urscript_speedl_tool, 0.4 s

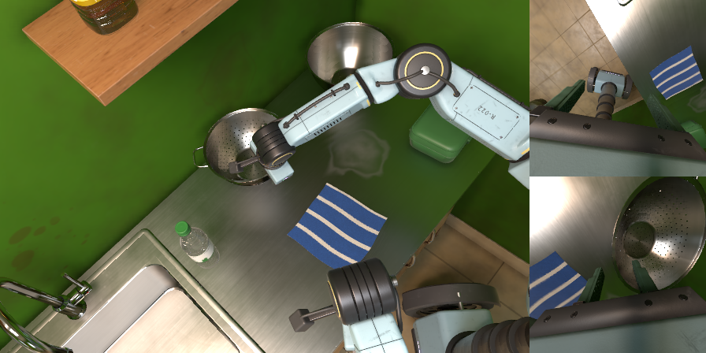R -126 855 512, -18 94 28, -50 -34 80, 50. L 38 724 124, 0 100 0, -1 0 100, 110. Camera 1910, -14 86 50, 99 16 0

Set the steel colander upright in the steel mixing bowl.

speedl(in_tool([-0.001, 0.003, 0.092, 0.01, -0.01, 0.00]), a=5) # right
rq_move(247) # right
speedl(in_tool([0.000, 0.000, 0.000, 0.00, 0.00, 0.00]), a=5) # left
rq_move(0) # left
